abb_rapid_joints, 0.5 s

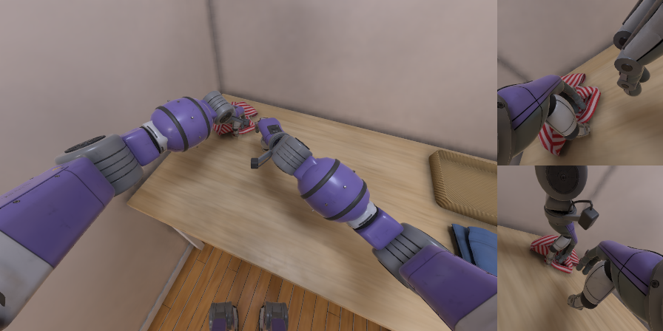R joints 51 24 -45 106 -6 -55 46, 580 -46 878, 44 9 -89, 87 18 45, 50, tips 15 15 124, 24 80 125, 6 80 125, -10 40 66. L joints 86 16 -73 59 38 -46 37, 680 38 829, 9 -2 -100, -96 26 -9, 29, tips 15 -25 124, 24 -69 126, 6 -69 125, -10 -40 66. Torso joints 442. Base. Head 0 54. Camera 155 0 1315, 58 0 -81, 0 -100 0
T_ROB_R: MoveAbsJ [50.5,24.2,-45.1,105.6,-5.9,-55.4,45.7], vmax, fine, tool0;
T_ROB_R: g_MoveTo 50.1;
T_ROB_R: Set_thumb [15.1,14.5,124.3];
T_ROB_R: Set_index [23.7,79.5,125.3];
T_ROB_R: Set_middle [6.4,79.7,125.1];
T_ROB_R: Set_ring [-9.9,40.3,66.4];
T_ROB_L: MoveAbsJ [85.5,15.9,-72.7,59.3,37.7,-45.8,36.6], vmax, fine, tool0;
T_ROB_L: g_MoveTo 29.2;
T_ROB_L: Set_thumb [15.1,-25.0,124.4];
T_ROB_L: Set_index [23.8,-69.2,125.6];
T_ROB_L: Set_middle [6.3,-69.4,125.2];
T_ROB_L: Set_ring [-9.9,-40.4,65.6];
Set_torso [441.7];
Set_base [0.0,0.0,0.0];
Set_head [-0.1,54.3];

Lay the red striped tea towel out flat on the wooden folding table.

T_ROB_R: g_MoveTo 50.4;
T_ROB_R: Set_thumb [15.3,14.3,124.3];
T_ROB_R: Set_index [24.4,79.2,125.3];
T_ROB_R: Set_middle [6.3,79.9,125.2];
T_ROB_R: Set_ring [-9.9,40.6,66.2];
T_ROB_L: MoveAbsJ [85.4,15.5,-72.7,58.4,38.0,-45.5,36.1], vmax, fine, tool0;
T_ROB_L: g_MoveTo 30.6;
T_ROB_L: Set_thumb [15.0,-24.5,124.4];
T_ROB_L: Set_index [23.8,-69.5,125.7];
T_ROB_L: Set_middle [6.3,-69.8,125.7];
T_ROB_L: Set_ring [-9.9,-40.4,65.8];
Set_base [-0.2,0.0,0.0];
